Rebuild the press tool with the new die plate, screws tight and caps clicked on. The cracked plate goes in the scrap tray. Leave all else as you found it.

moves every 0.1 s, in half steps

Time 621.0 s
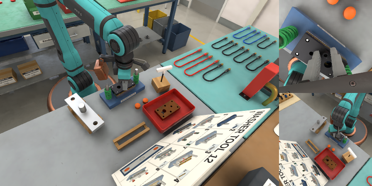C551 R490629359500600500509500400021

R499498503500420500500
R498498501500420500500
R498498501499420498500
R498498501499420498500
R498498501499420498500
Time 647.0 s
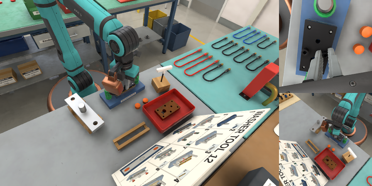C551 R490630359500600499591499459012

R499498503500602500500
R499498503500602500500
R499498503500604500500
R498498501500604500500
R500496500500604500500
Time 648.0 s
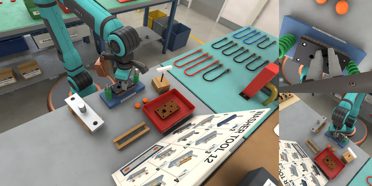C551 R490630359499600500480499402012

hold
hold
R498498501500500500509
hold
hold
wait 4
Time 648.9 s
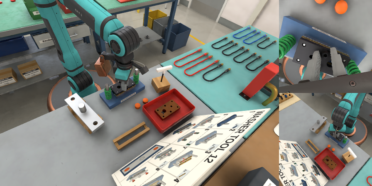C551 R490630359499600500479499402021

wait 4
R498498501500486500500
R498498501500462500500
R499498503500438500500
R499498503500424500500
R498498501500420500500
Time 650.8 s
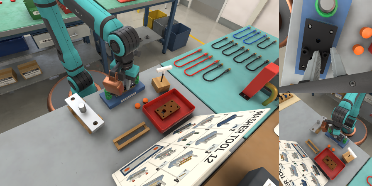C551 R490630359500600499594500467021

R499498503500420500500
R498498501500420500500
R497498499500420500500
R498498501499420498500
R498498501499420498500
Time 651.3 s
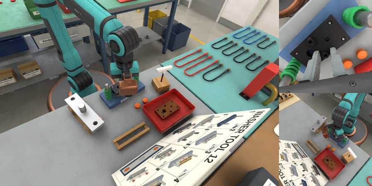C551 R490630359500600499597500525021

R501498502500420500500
R500498500500420500500
R498498501500420500500
R497498502500420500500
R497498502500420500500
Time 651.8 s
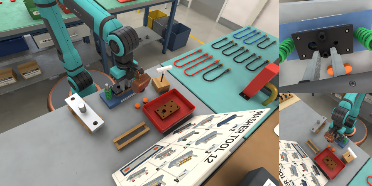C551 R490630359501600499567500574021

R498498501500420500500
R500498500500422500500
R499498503500434500500
R499498503
R499498503500482500500
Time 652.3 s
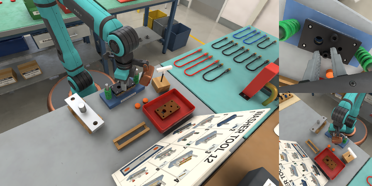C551 R490630359501600500522500597021

hold
hold
R498498501
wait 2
R498498501500500500496
hold
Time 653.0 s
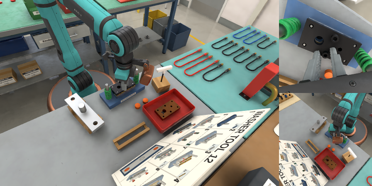C551 R490629360501600500521500598017

hold
R498500501500500500496
hold
R498496501500500500497
hold
R498496501500500500497
R498496501499500498497
R498496501499500498497
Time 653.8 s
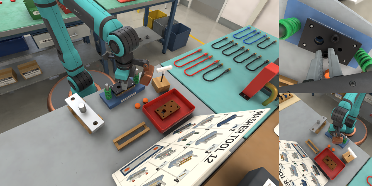C551 R490630359501600500521500598012

hold
R498496501500500500500
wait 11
R498496501500518500500
R498498501500550500500
R498498501500582500500
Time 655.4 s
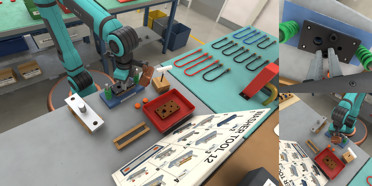C551 R490630359501600500535500594012

R498498501500600500500
R499498503500604500500
R499498503500604500500
R499498503500604500500
R499498503500604500500
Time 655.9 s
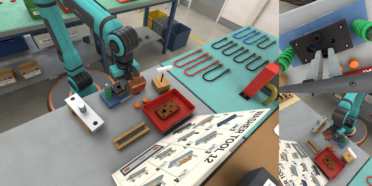C551 R490630359501600499589500545012

R498498501500604500500
R498498501499604498500
R498498501499604498500
R498498501500604500500
R498498501500604500500
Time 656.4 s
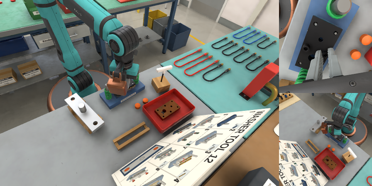C551 R490630359500600498596499472012

R498498501500604500500
R498498501500604500500
R498498501500586500500
R498498501500554500500
R498498501500524500500
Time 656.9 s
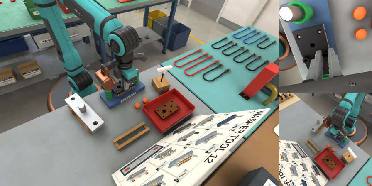C551 R490630359500600498563499422012

hold
hold
hold
R498498501500500500509
hold
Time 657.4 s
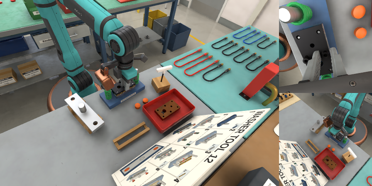C551 R490630359500600499561499421021

hold
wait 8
R501492502500500500504
R499486503
R499476503502498499497
R496472505
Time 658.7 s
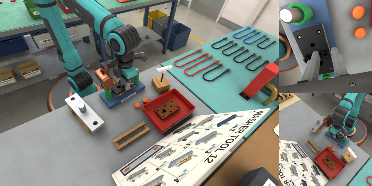C551 R490628359499600499561499421022

R488474516502498499500
R478482526502496499500
R471490535
R470494533500496500500
R476498527500496500500
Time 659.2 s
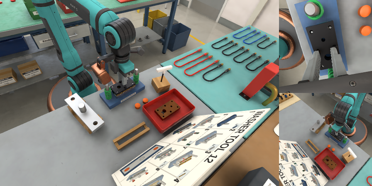C551 R486625364500600500563500423022

R484498521
R489500513
hold
hold
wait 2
R498502501
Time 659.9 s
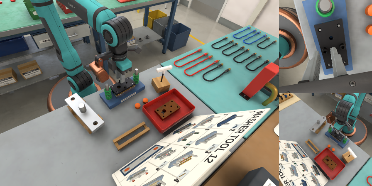C551 R484625366500600500564500423022

R497506502
R497510502
R497512502
R499512503
hold
